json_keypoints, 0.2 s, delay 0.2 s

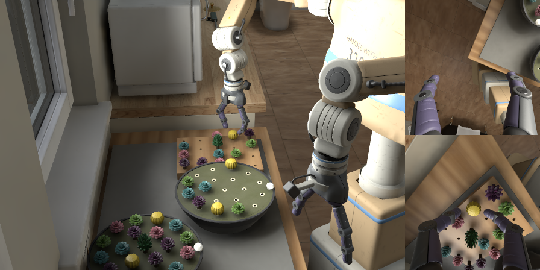R 182 -488 80, 0 0 -100, -35 94 0, 43, tips 0 -30 146, 0 30 146. L 419 232 299, 0 0 -100, 0 -100 0, 126, tips 0 75 146, 0 -74 147. Base. Camera 956 805 982, -39 -76 -53, -88 47 -2
{"right": {"points": [182.0, -488.2, 200.1, 193.0, -517.5, 80.1, 171.2, -458.3, 80.2], "thumb": [0.0, -30.0, 145.6], "index": [0.0, 29.7, 146.5]}, "left": {"points": [419.3, 232.2, 419.4, 419.1, 159.2, 299.4, 419.0, 305.3, 299.4], "thumb": [0.0, 74.6, 146.0], "index": [0.0, -74.1, 146.5]}, "base": [0.0, 0.0, 0.000]}

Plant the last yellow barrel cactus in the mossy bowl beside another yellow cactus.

{"right": {"points": [181.8, -488.0, 198.5, 193.0, -517.1, 78.5, 171.4, -458.2, 78.6], "thumb": [0.0, -29.2, 145.6], "index": [0.0, 29.8, 146.4]}, "base": [0.1, 0.2, 0.000]}
